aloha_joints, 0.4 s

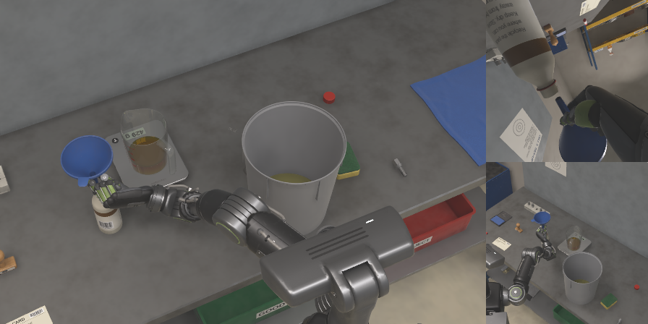R joints 105 17 -16 67 -29 83 -77, 686 -328 223, 82 -38 42, 42 91 0, 0, tips 16 47 112, 17 75 113, 6 51 61, -12 48 55, -26 46 51. Torso joints 835. Camera 42 505 1637, 20 -56 -81, -94 -33 0
[1.835, 0.305, -0.278, 1.169, -0.499, 1.446, -1.343, 0.00, 0.016, 0.047, 0.112, 0.017, 0.075, 0.113, 0.006, 0.051, 0.061, -0.012, 0.048, 0.055, -0.026, 0.046, 0.051, 0.835]

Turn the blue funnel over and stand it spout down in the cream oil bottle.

[1.820, 0.319, -0.282, 1.156, -0.503, 1.457, -1.334, 0.00, 0.019, 0.064, 0.105, 0.019, 0.062, 0.112, 0.006, 0.051, 0.061, -0.012, 0.048, 0.055, -0.026, 0.046, 0.051, 0.835]
